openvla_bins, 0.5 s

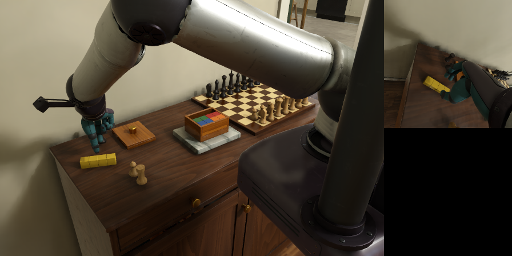R -261 42 849, 1 86 51, -22 -49 84, 37, tips 15 21 124, 24 73 125, 6 73 125, -10 40 66, -21 40 59. Base. Camera 537, -1 -86 -51

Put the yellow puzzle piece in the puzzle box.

129 137 134 128 128 128 98 128 128 128 128 128 128 128 128 128 128 128 128 128 128 128 128 128 128
